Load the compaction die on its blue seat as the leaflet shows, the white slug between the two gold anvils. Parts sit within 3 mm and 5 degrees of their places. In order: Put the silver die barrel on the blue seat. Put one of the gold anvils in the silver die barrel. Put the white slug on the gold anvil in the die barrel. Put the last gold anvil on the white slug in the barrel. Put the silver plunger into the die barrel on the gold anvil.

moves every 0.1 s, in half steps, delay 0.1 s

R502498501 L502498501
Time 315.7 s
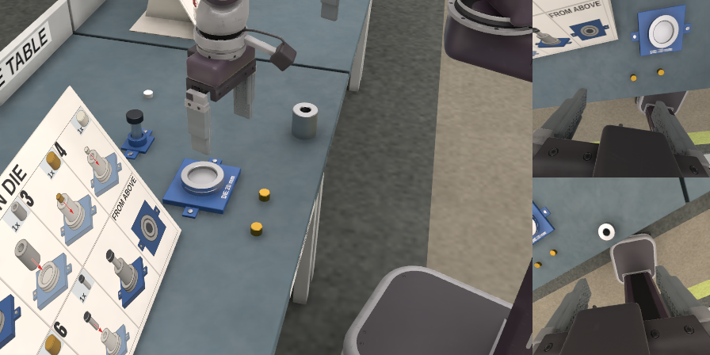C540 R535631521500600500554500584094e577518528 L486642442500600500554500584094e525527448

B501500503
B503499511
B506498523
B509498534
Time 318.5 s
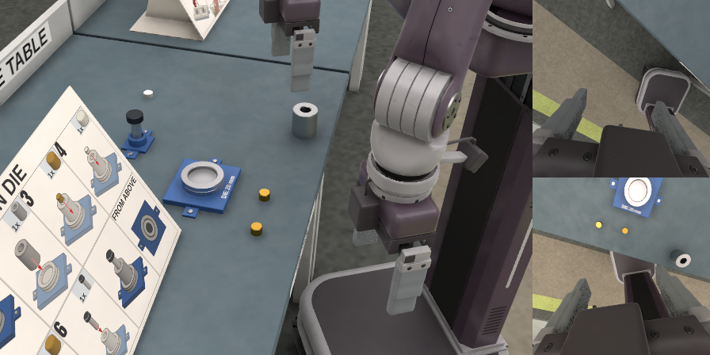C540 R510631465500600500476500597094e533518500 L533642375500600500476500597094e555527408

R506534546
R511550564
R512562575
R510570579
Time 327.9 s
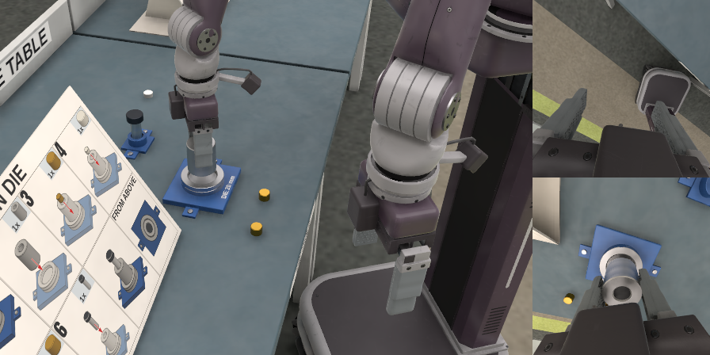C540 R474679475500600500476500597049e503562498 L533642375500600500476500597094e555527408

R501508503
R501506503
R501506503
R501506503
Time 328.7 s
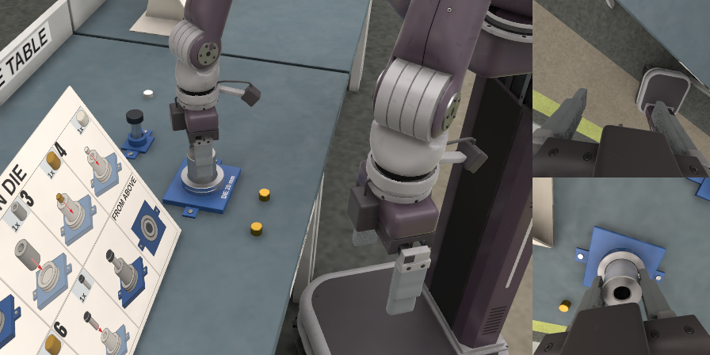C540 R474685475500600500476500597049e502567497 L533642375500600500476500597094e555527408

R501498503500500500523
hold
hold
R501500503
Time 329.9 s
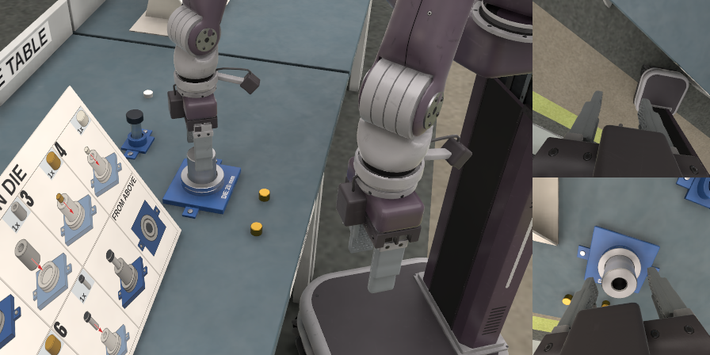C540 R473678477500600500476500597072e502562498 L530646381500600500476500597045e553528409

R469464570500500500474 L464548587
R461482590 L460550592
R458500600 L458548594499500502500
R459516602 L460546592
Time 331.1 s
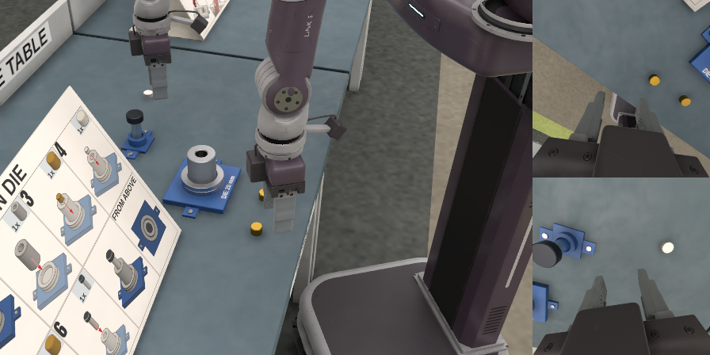C540 R448682533500600499476501597046e487565535 L505677435501600499476501597046e523551437

R467530578 L469548564
R476530555 L480544544
R485530535 L489536528
R495522517 L494522511
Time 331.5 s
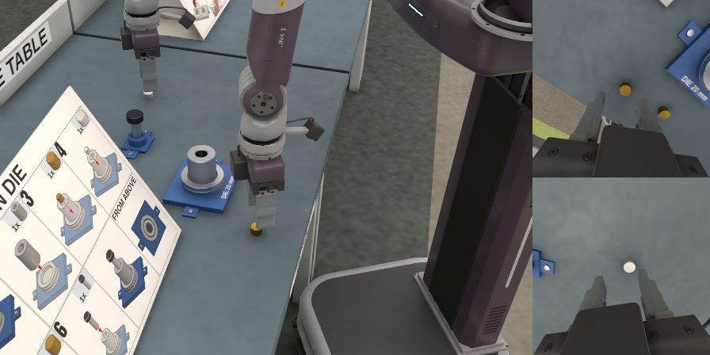C540 R442688547500600499476501597046e485575546 L500687447501600499476501597046e518561448

R500510506 L499510502
R502502501 L501504498
hold
hold
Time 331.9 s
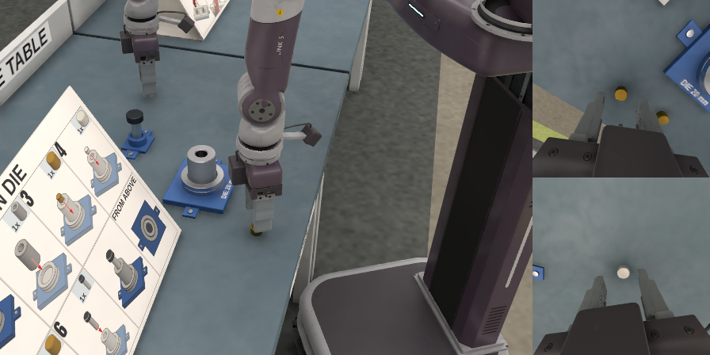C540 R441691549500600499476501597046e485579548 L499690447500600500476500597046e517564449

hold
L502498501
hold
R503496497 L504496499
R504496495
hold
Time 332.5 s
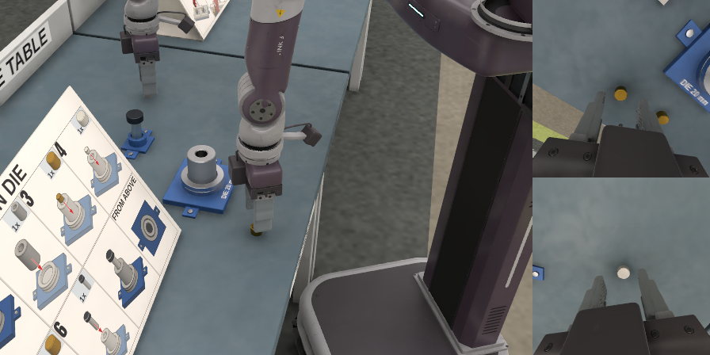C540 R441691549500600499476500597046e485579548 L499689447500600500476500597046e517564449

R503498499
hold
L500500500
L500506500
L498512499
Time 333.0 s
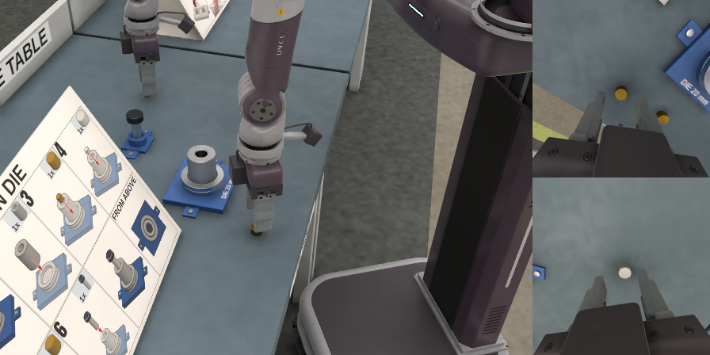C540 R441691548500600500476500597046e485579547 L499689447500600500476500597046e517564449

L499518497
L497520497
L498518499
L500512500
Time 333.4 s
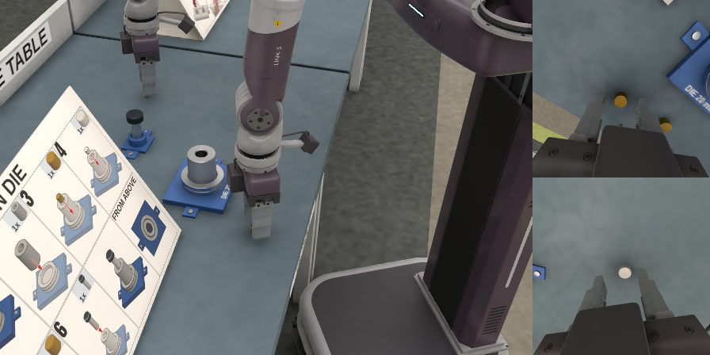C540 R441691548500600500476500597046e485579547 L498694447500600500476500597046e517568448

L502506501
hold
L502500501
L502498501500500500466
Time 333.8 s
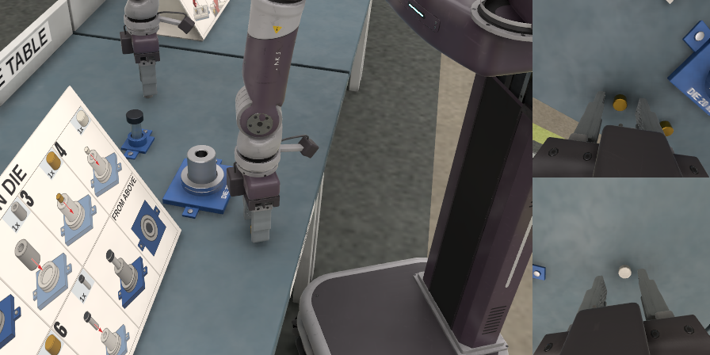C540 R441691548500600499476500597046e485579547 L498695447500600500476500597046e516570448

hold
L503498499
hold
hold
L503488499500500500492
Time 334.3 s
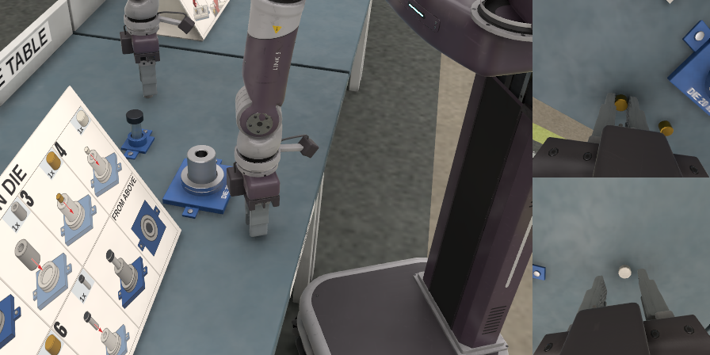C540 R441691548500600499476500597046e485579547 L498695447500600500476500597019e516570449

L502476501
L499464502
L499458504
L496460505
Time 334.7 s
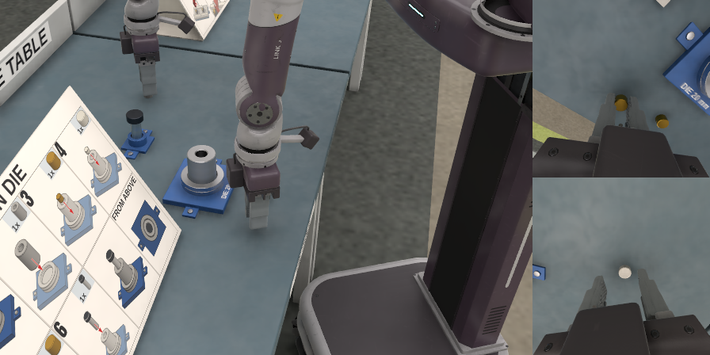C540 R441691548500600500476500597046e485579547 L498690448500600500476500597019e517566449

L498470506
L499484504
hold
hold
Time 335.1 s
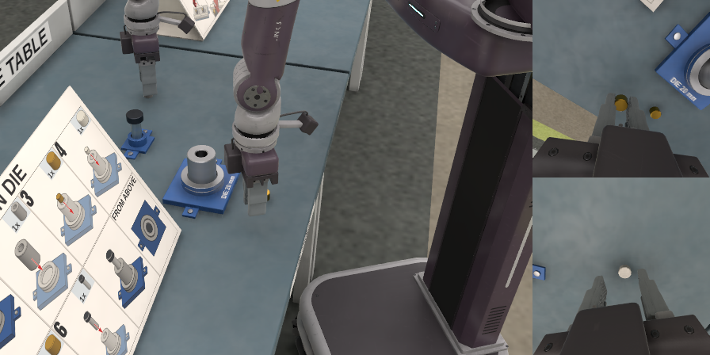C540 R441691548500600499476500597046e485579547 L498685449500600500476500597019e518561450

hold
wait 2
L496490507
L486480517
L475464532
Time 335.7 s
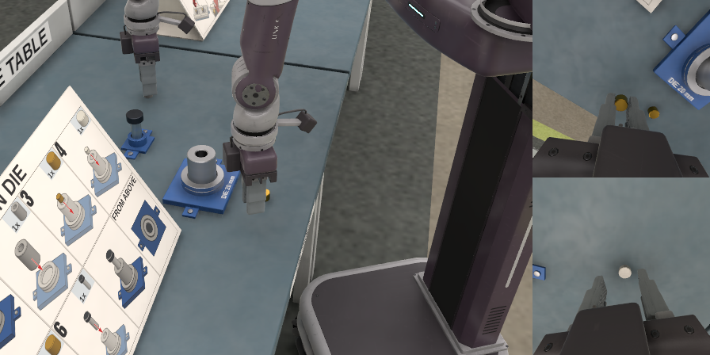C540 R441691548500600500476500597046e485579547 L497684450500600500476500597019e518560450

L466452546
L457440556
L451436562502500501500
L445446566
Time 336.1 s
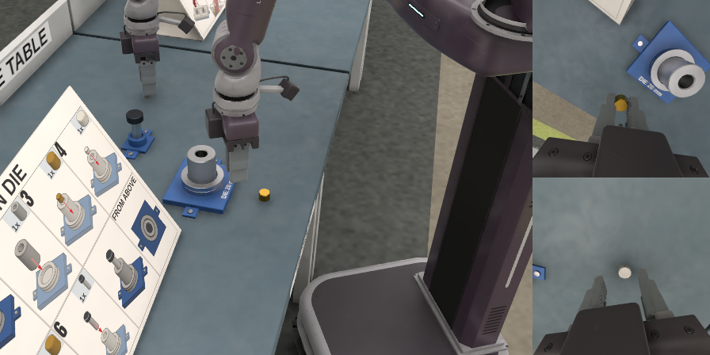C540 R441691548500600500476500597046e485579547 L489674459500600499476501597019e518554457

L445462566
L450482559
L458496545
L472510529
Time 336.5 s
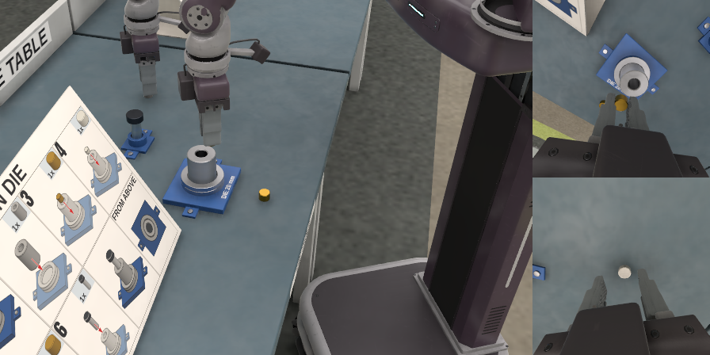C540 R441691548500600500476500597046e485579547 L479667471500600500476500597019e517552465

L487516515
L497514503
L501506498
hold
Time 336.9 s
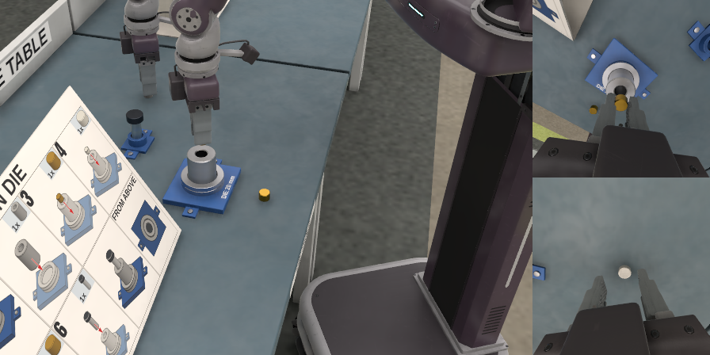C540 R441691548500600499476500597046e485579547 L475670476500600500476500597019e516556467

L503500499
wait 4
L503498497
hold
hold
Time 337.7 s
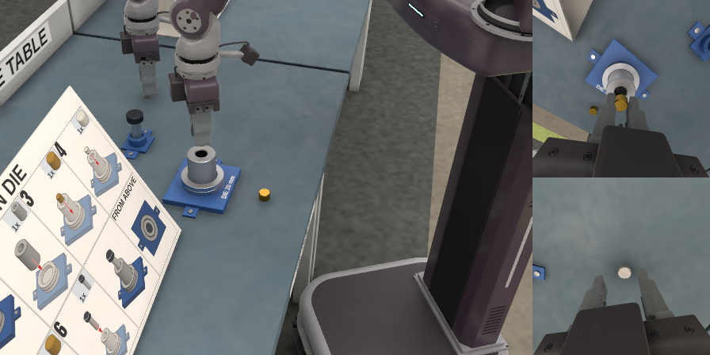C540 R441691548500600499476500597046e485579547 L475670475500600500476500597019e515557467

hold
L503506499
L501512498
L501516498
L499516497
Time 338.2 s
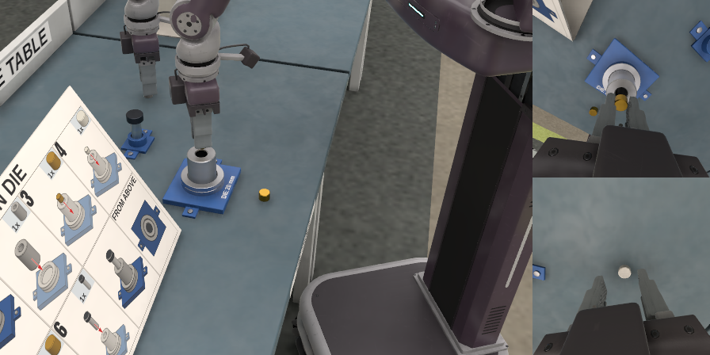C540 R441691548500600499476500597046e485579547 L475672475500600500476500597019e515558467

L501516498
L503512499
L503508499
L503506499
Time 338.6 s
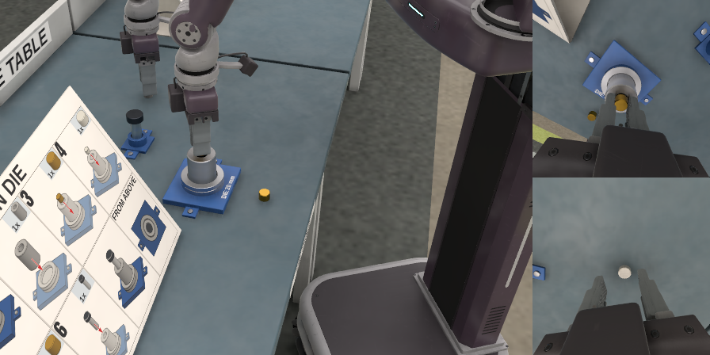C540 R441691548500600499476500597046e485579547 L474675475500600500476500597019e514561467

L503504499
L503504499
hold
hold
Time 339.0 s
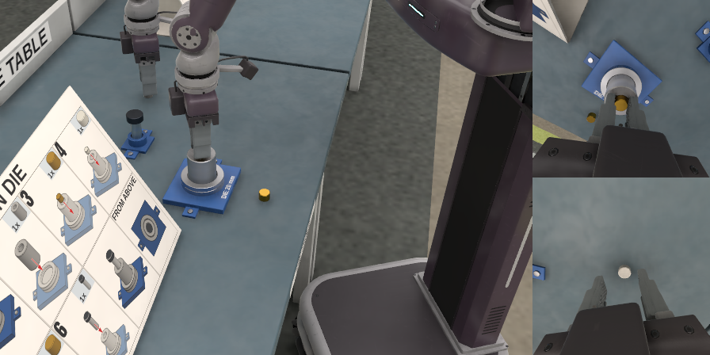C540 R441691549500600499476500597046e485579547 L474677475500600500476500597019e514563467

hold
L503498499500500500515
L503498499500500500513
hold
hold
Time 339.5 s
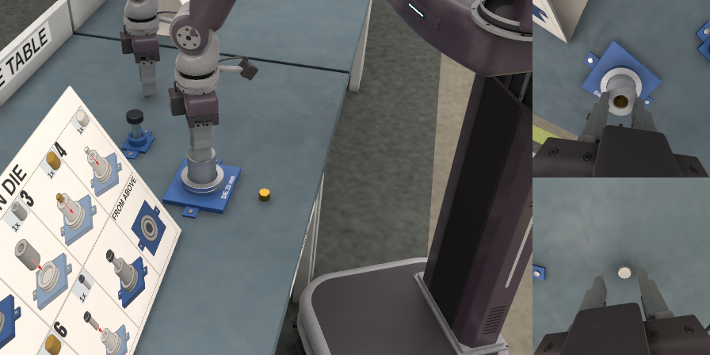C540 R441691548500600499476500597046e485579547 L474677475500600500476500597032e514563467

hold
hold
R499504502 L503486497
R498510506 L502474492499500502500
R498516506503500499500 L503460472
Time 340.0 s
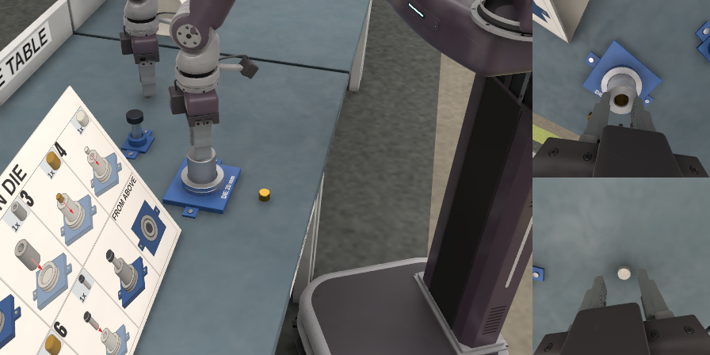C540 R441692549500600499476501597046e485579547 L474675475500600500476500597032e514562467

R499516504 L506454449
R497512501 L509458425
R500508500499500502500 L511468405
R503504499 L513478395
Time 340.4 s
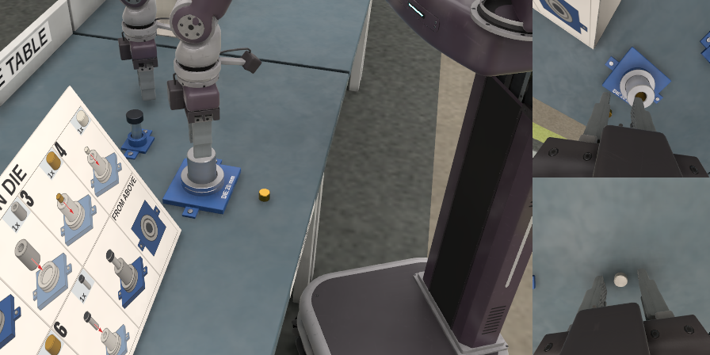C540 R440695550501600500476500597046e485584548 L475667463499600500476500597032e516554461

R503502499500500500469 L514486391
L513488393
L509488398
L508488410
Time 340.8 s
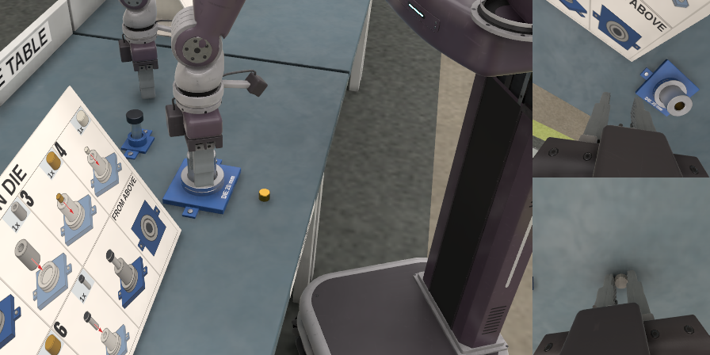C540 R440696550501600500476500597018e485586548 L477664441499600501476499597032e517550447

L507490427
L504492447
R502496501 L505494466
R502488501 L504496482
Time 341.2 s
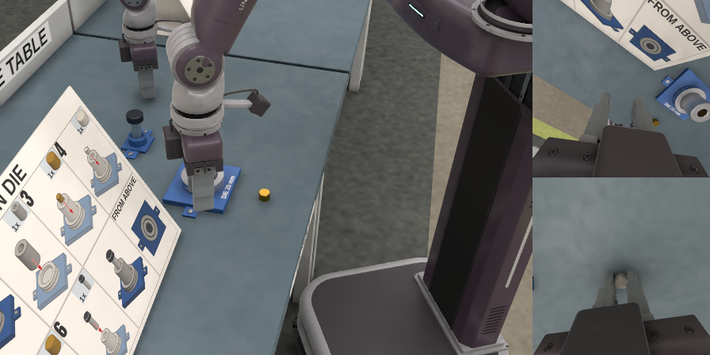C540 R440696550501600500476500597018e485586548 L478663429499600501476499597032e519549438

R503476499
R503462497
R504454495
R506458494
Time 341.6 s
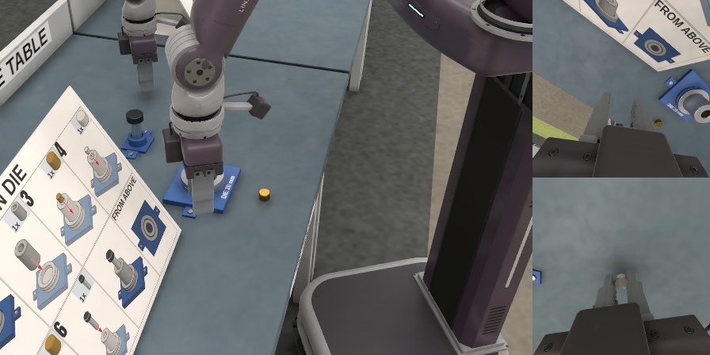C540 R440691549500600500476500597018e485581548 L478662426499600500476500597032e519549436

R506470494500500500500
R504484495
hold
hold
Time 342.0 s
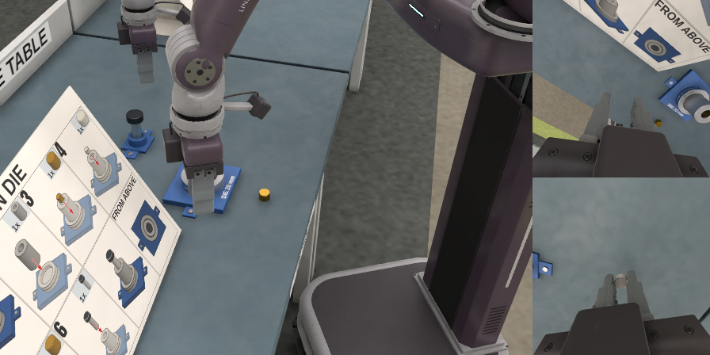C540 R441686548500600500476500597018e485574547 L478662426499600500476500597032e519549436

hold
hold
R508494488
R515488471
R527480448
